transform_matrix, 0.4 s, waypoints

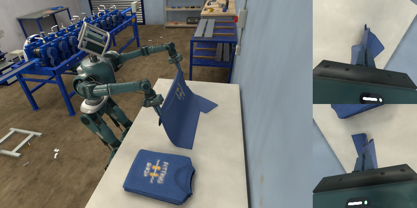R 606 -308 1053, 36 0 -93, -93 1 -36, 5. L 609 316 1049, 36 1 -93, 93 0 36, 4. Base. Camera 903 -1233 1817, -26 77 -58, 96 27 -7
right matrix: -0.006 -0.933 0.359 0.606 -1.000 0.008 0.004 -0.308 -0.006 -0.359 -0.933 1.053; gripper: 0.005
left matrix: -0.003 0.933 0.360 0.609 1.000 0.000 0.007 0.316 0.006 0.360 -0.933 1.049; gripper: 0.004
base: 0.000 0.000 0.000

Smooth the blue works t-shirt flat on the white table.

right matrix: -0.006 -0.912 0.409 0.569 -1.000 0.008 0.003 -0.308 -0.006 -0.409 -0.912 1.022; gripper: 0.007
left matrix: -0.003 0.914 0.406 0.573 1.000 -0.001 0.009 0.317 0.009 0.406 -0.914 1.019; gripper: 0.000
